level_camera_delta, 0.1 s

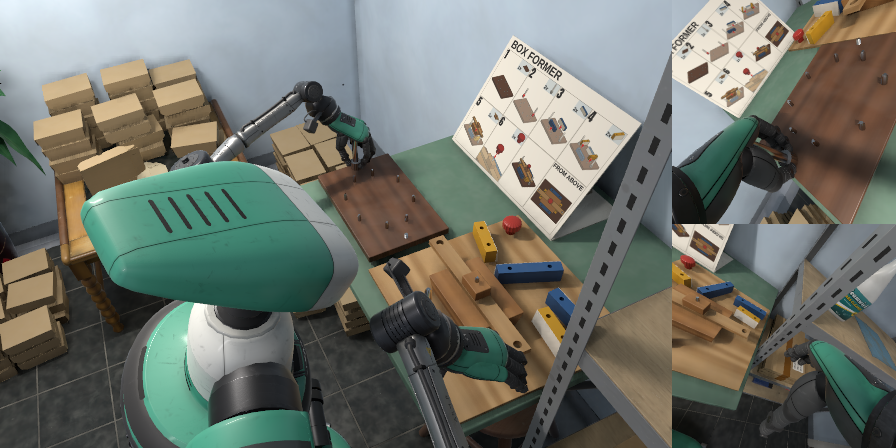R 137 737 409, 0 100 0, 98 0 20, 96, tips 15 -12 123, 21 106 124, 4 106 125, -13 107 122, -28 104 102. L -20 899 1112, -1 100 0, -99 -1 12, 16, tips 17 -32 124, 24 -61 125, 7 -63 125, -10 -42 56, -22 -41 51. Base. Camera 1743, -6 71 70, 100 8 0

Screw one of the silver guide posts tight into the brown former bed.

R500500500i500500500r500500500 L501499500499560499485t499477492i498512496m499512495r500500500l500500500 B500500500
